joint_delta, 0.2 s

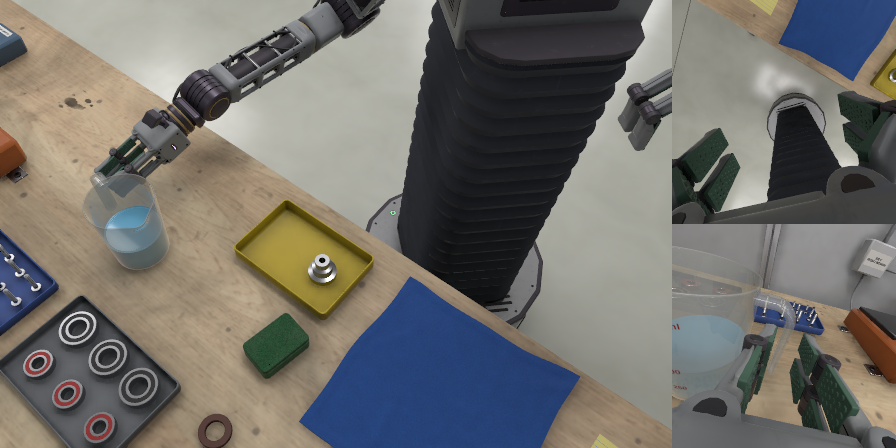R joints -39 8 59 112 22 -22 16, 224 -818 94, 57 -77 -30, -80 -60 0, 28. L joints 101 18 -75 90 -79 108 -105, 508 -27 417, 0 0 -100, 0 -100 0, 112. Torso joints 470. Camera 931 -480 879, -58 6 -81, 10 99 0

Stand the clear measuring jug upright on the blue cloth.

R510515499484499497500500 L500500500500500500500500
